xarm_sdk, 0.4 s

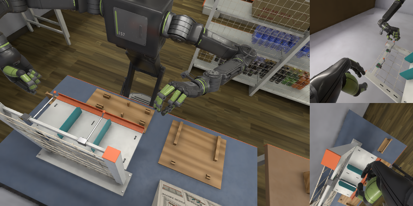R 554 -113 1178, 15 89 -44, -5 -44 -90, 6, tips 18 32 106, 18 62 107, 6 43 74, -10 40 66, -22 39 59. L 458 283 1199, 83 -30 -48, -27 53 -80, 22, tips 15 -28 124, 24 -65 126, 6 -65 125, -10 -40 66, -21 -39 59. Base. Camera 734 313 1632, -55 -11 -83, -36 93 11
right.set_servo_cartesian([553.9, -112.8, 1177.8, -116.1, -1.2, -9.3])
right.set_gripper_position(51)
right.move_thumb(17.9, 32.0, 106.4)
right.move_index(18.4, 62.3, 107.5)
right.move_middle(6.4, 43.3, 74.3)
right.move_ring(-9.9, 40.2, 65.8)
right.move_little(-21.7, 39.5, 59.4)
left.set_servo_cartesian([458.2, 283.0, 1199.1, -120.7, 21.1, -121.9])
left.set_gripper_position(191)
left.move_thumb(14.7, -28.5, 124.4)
left.move_index(23.7, -65.0, 125.6)
left.move_middle(6.1, -65.0, 124.9)
left.move_ring(-9.6, -40.0, 65.6)
left.move_little(-21.4, -38.8, 59.5)
base.move(0.0, 0.0, 0.0)

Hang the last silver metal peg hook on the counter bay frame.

right.set_servo_cartesian([504.8, -143.7, 1185.5, -116.1, -1.1, -9.1])
right.set_gripper_position(54)
right.move_thumb(17.9, 32.1, 106.4)
right.move_index(18.1, 62.2, 107.9)
right.move_middle(6.4, 43.3, 74.0)
right.move_ring(-10.0, 40.1, 65.8)
right.move_little(-21.4, 39.5, 59.4)
left.set_servo_cartesian([458.3, 282.7, 1199.1, -120.8, 21.1, -121.9])
left.set_gripper_position(192)
left.move_thumb(14.6, -28.1, 124.4)
left.move_index(23.6, -65.2, 125.5)
left.move_middle(6.2, -65.3, 124.9)
left.move_ring(-9.6, -40.2, 65.1)
left.move_little(-21.3, -38.8, 59.5)
